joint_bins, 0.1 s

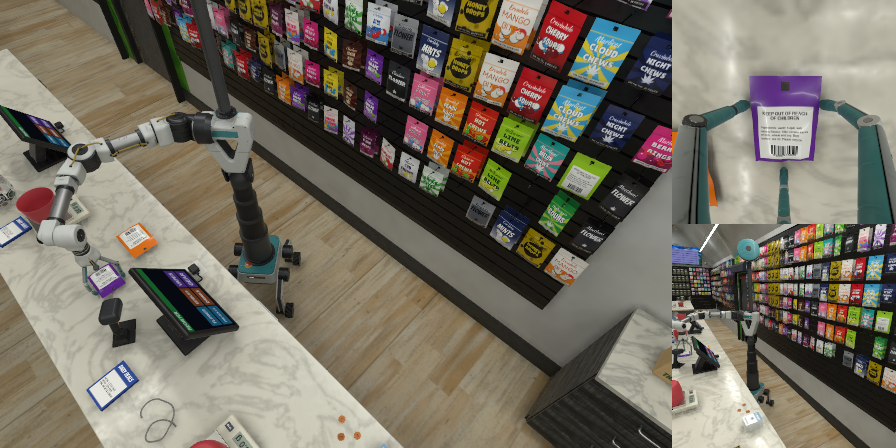R joints 98 57 -109 66 -81 81 -102, 602 -439 16, 0 0 -100, 33 -95 0, 135, tips 0 -66 202, 58 33 202, -77 44 202. Torso joints 482. Base. Camera 1416 539 1470, -62 -3 -78, -6 100 1

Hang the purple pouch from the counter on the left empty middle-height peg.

128 128 128 128 128 128 128 176 128 130 128 126 127 128 130 127 128 128 128 128 128
